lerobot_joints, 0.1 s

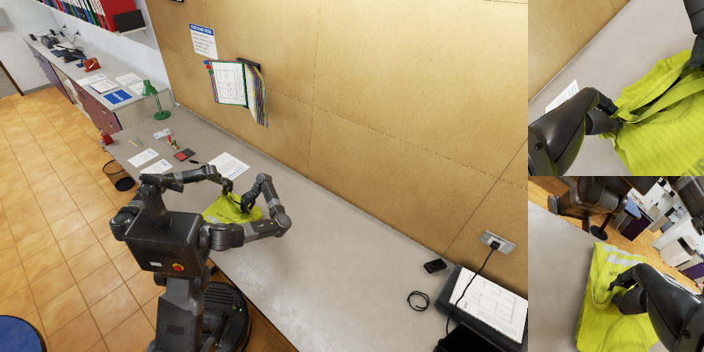R joints 54 46 -48 84 105 -102 -91, 417 -240 117, -5 7 -100, -58 81 8, 0, tips 13 47 122, 26 55 125, 3 60 127, -13 52 122, -27 53 109. L joints 83 7 -90 70 69 -64 31, 540 -73 118, -16 12 -98, -78 59 20, 2, tips 13 -42 126, 20 -58 126, 4 -58 127, -12 -48 121, -28 -51 110. Torso joints 280. Base. Camera -596 -562 1359, 72 15 -68, 16 -99 -6
{"right_j1.pos": 53.9, "right_j2.pos": 45.5, "right_j3.pos": -47.6, "right_j4.pos": 84.2, "right_j5.pos": 104.6, "right_j6.pos": -102.1, "right_j7.pos": -91.0, "right_grip.pos": 0, "right_thumb_x.pos": 13.3, "right_thumb_y.pos": 47.4, "right_thumb_z.pos": 121.5, "right_index_x.pos": 26.3, "right_index_y.pos": 55.2, "right_index_z.pos": 125.5, "right_middle_x.pos": 2.8, "right_middle_y.pos": 60.1, "right_middle_z.pos": 126.6, "right_ring_x.pos": -12.7, "right_ring_y.pos": 51.6, "right_ring_z.pos": 122.2, "right_little_x.pos": -27.5, "right_little_y.pos": 52.6, "right_little_z.pos": 108.9, "left_j1.pos": 83.3, "left_j2.pos": 6.6, "left_j3.pos": -89.8, "left_j4.pos": 70.5, "left_j5.pos": 68.7, "left_j6.pos": -63.6, "left_j7.pos": 30.9, "left_grip.pos": 2, "left_thumb_x.pos": 13.0, "left_thumb_y.pos": -41.5, "left_thumb_z.pos": 125.7, "left_index_x.pos": 20.4, "left_index_y.pos": -58.2, "left_index_z.pos": 126.2, "left_middle_x.pos": 4.4, "left_middle_y.pos": -58.1, "left_middle_z.pos": 126.9, "left_ring_x.pos": -12.0, "left_ring_y.pos": -48.2, "left_ring_z.pos": 120.9, "left_little_x.pos": -27.6, "left_little_y.pos": -51.3, "left_little_z.pos": 109.6, "t1.pos": 280.4, "forward.pos": 0.0, "left.pos": 0.0, "turn_left.pos": 0.0}

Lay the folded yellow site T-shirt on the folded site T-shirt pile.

{"right_j1.pos": 54.2, "right_j2.pos": 44.7, "right_j3.pos": -47.8, "right_j4.pos": 79.8, "right_j5.pos": 102.9, "right_j6.pos": -101.4, "right_j7.pos": -93.3, "right_grip.pos": 0, "right_thumb_x.pos": 20.5, "right_thumb_y.pos": 76.6, "right_thumb_z.pos": 103.7, "right_index_x.pos": 19.1, "right_index_y.pos": 35.7, "right_index_z.pos": 115.6, "right_middle_x.pos": 4.6, "right_middle_y.pos": 44.4, "right_middle_z.pos": 119.5, "right_ring_x.pos": -12.3, "right_ring_y.pos": 51.0, "right_ring_z.pos": 121.8, "right_little_x.pos": -27.4, "right_little_y.pos": 52.5, "right_little_z.pos": 108.9, "left_j1.pos": 82.0, "left_j2.pos": 3.0, "left_j3.pos": -89.8, "left_j4.pos": 63.6, "left_j5.pos": 68.8, "left_j6.pos": -62.0, "left_j7.pos": 28.1, "left_grip.pos": 0, "left_thumb_x.pos": 21.5, "left_thumb_y.pos": -87.5, "left_thumb_z.pos": 100.3, "left_index_x.pos": 19.6, "left_index_y.pos": -34.0, "left_index_z.pos": 115.4, "left_middle_x.pos": 4.9, "left_middle_y.pos": -42.7, "left_middle_z.pos": 119.5, "left_ring_x.pos": -11.2, "left_ring_y.pos": -44.9, "left_ring_z.pos": 119.4, "left_little_x.pos": -27.6, "left_little_y.pos": -51.2, "left_little_z.pos": 109.6, "t1.pos": 280.5, "forward.pos": 0.1, "left.pos": 0.0, "turn_left.pos": 0.0}
